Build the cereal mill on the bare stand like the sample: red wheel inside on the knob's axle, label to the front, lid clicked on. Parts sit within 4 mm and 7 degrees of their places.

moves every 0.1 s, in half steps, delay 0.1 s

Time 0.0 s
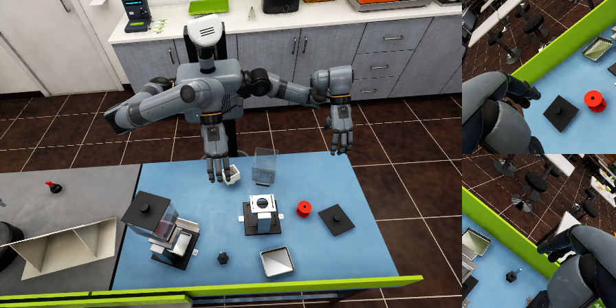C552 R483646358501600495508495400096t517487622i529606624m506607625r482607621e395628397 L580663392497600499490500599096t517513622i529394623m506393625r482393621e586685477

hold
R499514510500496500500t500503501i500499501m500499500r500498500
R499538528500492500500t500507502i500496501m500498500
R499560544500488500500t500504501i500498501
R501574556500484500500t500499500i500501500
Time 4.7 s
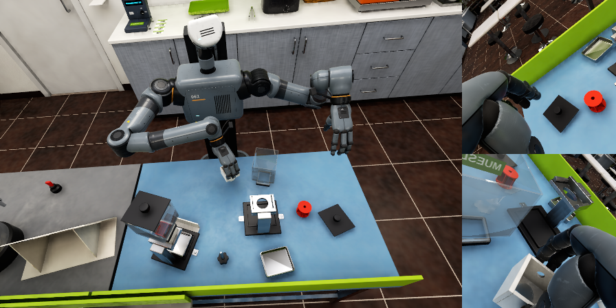C552 R484713400503600496551495414052t517513624i527581625m506581624r484581621e383659397 L580663392497600499490500599096t517513622i529394623m506393625r482393621e586685477

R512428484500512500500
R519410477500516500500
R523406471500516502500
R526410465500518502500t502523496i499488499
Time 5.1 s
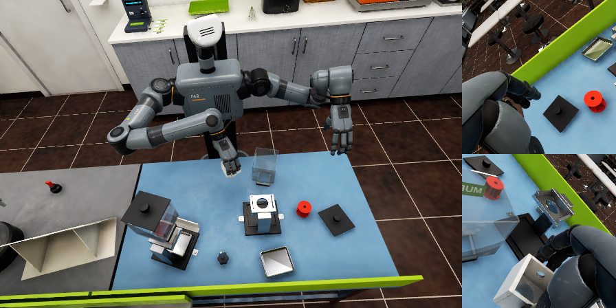C552 R487699396503600496544495410051t517513624i527581625m506581624r484581621e387653395 L580663392497600499490500599096t517513622i529394623m506393625r482393621e586685477

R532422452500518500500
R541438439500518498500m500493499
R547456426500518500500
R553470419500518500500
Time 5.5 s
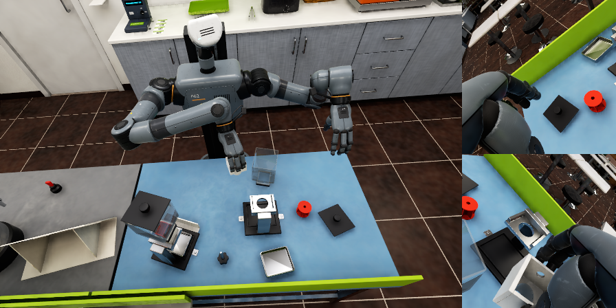C552 R495680384502600496529496404042t517519623i526578625m506579624r485579621e400643393 L580663392497600499490500599096t517513622i529394623m506393625r482393621e586685477

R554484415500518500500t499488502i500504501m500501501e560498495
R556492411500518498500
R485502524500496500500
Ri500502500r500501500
